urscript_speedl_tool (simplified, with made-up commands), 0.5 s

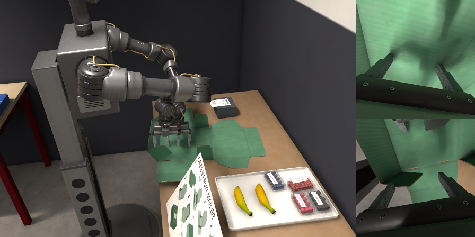R -105 947 1218, -2 100 0, 100 2 -1, 101. L -52 1039 1336, 0 99 -17, 100 0 -1, 99. Base. Camera 1835, -3 55 84, 100 5 0

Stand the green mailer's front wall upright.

right: speedl(in_tool([-0.001, 0.079, 0.028, 0.00, 0.00, 0.00]), a=5)
right: rq_move(23)
left: speedl(in_tool([0.000, 0.000, 0.000, 0.00, 0.00, 0.00]), a=5)
left: rq_move(25)
set_base([0.000, 0.000, 0.000])
